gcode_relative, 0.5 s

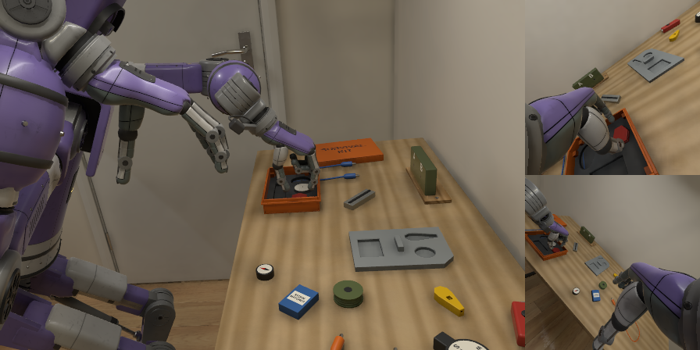R 274 -400 251, 0 0 -100, 100 0 0, 96, tips 15 -12 123, 21 106 124, 4 106 125, -13 107 122. L 503 -111 49, 0 0 -100, -97 26 0, 22, tips 16 -21 125, 15 -72 126, 7 -43 72, -10 -40 65. Base. Camera 307 -918 451, 14 90 -41, 97 -20 -11

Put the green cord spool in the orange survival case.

T2 G91 G1 X0.9 Y1.7 Z9.1 A0.0 B0.0 C-0.7 S21.6
T2 M100 (ring) 0.0 0.1 0.9
